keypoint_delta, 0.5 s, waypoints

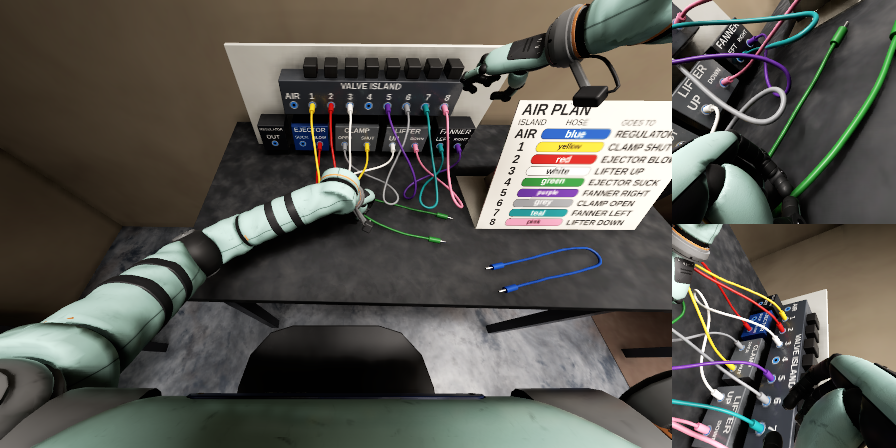R 271 229 423, 15 89 43, -90 -5 43, 14, tips 14 21 90, 14 57 91, 6 37 62. L 73 509 344, 0 100 -1, -62 -1 -79, 0, tips 15 -30 91, 16 -44 92, 5 -38 53. Base. Head 0 52. Camera 522, 0 85 53, 100 0 0

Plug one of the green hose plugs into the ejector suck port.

R499499499505501499497500503t500500500i500500500m500500500 L499499499501500501501500501t502482489i503516487m500500500 B458541488
